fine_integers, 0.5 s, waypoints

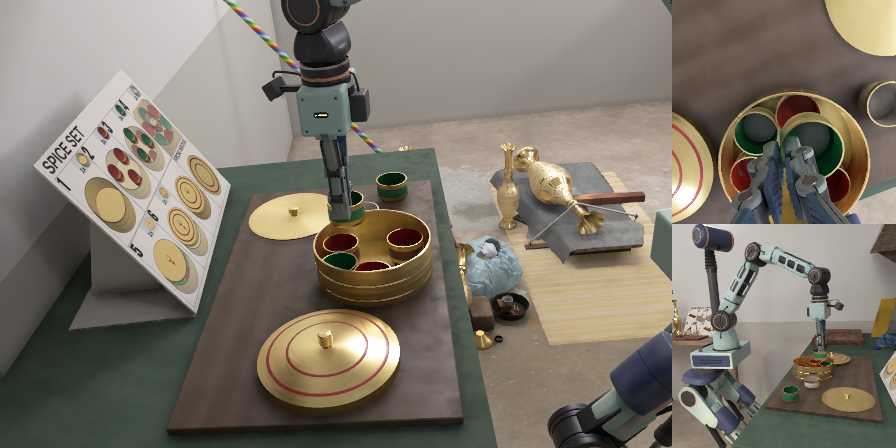R 522 -168 130, 1 0 -100, -26 -96 0, 5. Camera 529 645 567, 0 -87 -50, -99 7 -12
52183,-16820,13013,-31123,4167,-214,471

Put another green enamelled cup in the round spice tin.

48258,-18688,12709,-31398,1732,-122,2
